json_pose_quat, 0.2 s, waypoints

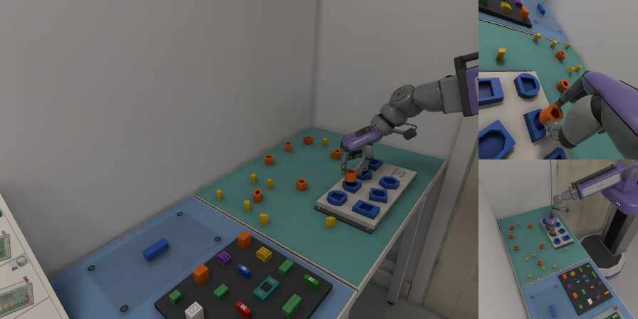R 582 -38 815, 4 2 -100, 78 63 4, 7, tips 16 29 122, 16 70 123, 7 32 71, -8 29 65, -17 31 57. Base. Camera 280 704 1272, 63 -62 -47, -72 -69 -6
{"arm": {"position": [0.582, -0.038, 0.815], "rotation": [0.012, 0.432, 0.902, 0.016], "gripper": 0.007, "thumb": [0.016, 0.029, 0.122], "index": [0.016, 0.070, 0.123], "middle": [0.007, 0.032, 0.071], "ring": [-0.008, 0.029, 0.065], "little": [-0.017, 0.031, 0.057]}, "base": [0.000, 0.000, 0.000]}

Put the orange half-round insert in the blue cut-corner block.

{"arm": {"position": [0.580, -0.040, 0.809], "rotation": [0.009, 0.432, 0.902, 0.014], "gripper": 0.000, "thumb": [0.017, 0.047, 0.115], "index": [0.018, 0.051, 0.119], "little": [-0.017, 0.031, 0.058]}, "base": [0.000, -0.001, 0.000]}
